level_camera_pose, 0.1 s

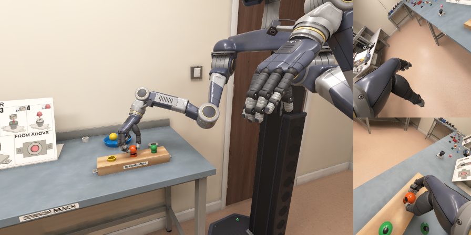R -194 364 771, 19 97 -17, -79 5 -61, 30, tips 15 24 124, 24 69 125, 7 69 125, -10 43 56, -22 42 51. L 189 105 394, 0 100 0, 90 0 43, 96, tips 15 12 123, 21 -106 124, 4 -106 125, -13 -107 122, -28 -104 102. Base. Camera 439, -1 29 96, 100 2 0
R452591443519597483421505439030t500500500i500500500m500500500r500500500l500500500 L547526348500600500590500543096t500500500i500500500m500500500r500500500l500500500 B500500500

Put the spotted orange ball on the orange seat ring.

R452592443519597483421505439015t501509498i500495499m500495499
